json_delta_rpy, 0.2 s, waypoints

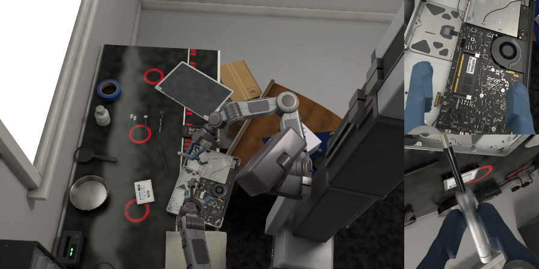R 441 -254 130, 46 66 -59, -68 69 25, 12. L 379 -95 109, -6 -71 -70, -100 9 0, 72. Base. Camera 301 486 1491, 7 -53 -85, -98 -20 4

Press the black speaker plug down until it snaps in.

{"right": {"position": {"x": 25.2, "y": -28.7, "z": -12.3}, "rotation": {"roll": -7.8, "pitch": 8.4, "yaw": -7.6}, "grip": 0.00}, "left": {"position": {"x": 0.3, "y": -0.1, "z": -0.5}, "rotation": {"roll": -0.7, "pitch": -0.2, "yaw": 0.0}}}
